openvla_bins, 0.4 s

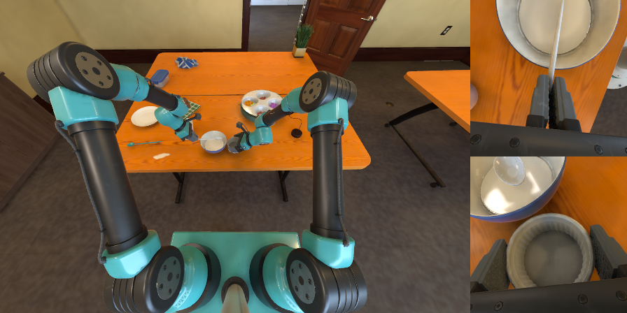R -4 -76 915, -78 12 62, 31 -78 54, 89. L -220 -99 855, 44 47 77, 14 81 -58, 6. Camera 750, 0 -57 -82

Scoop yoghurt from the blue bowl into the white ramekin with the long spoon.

128 128 128 128 128 128 216 124 120 116 120 80 161 0
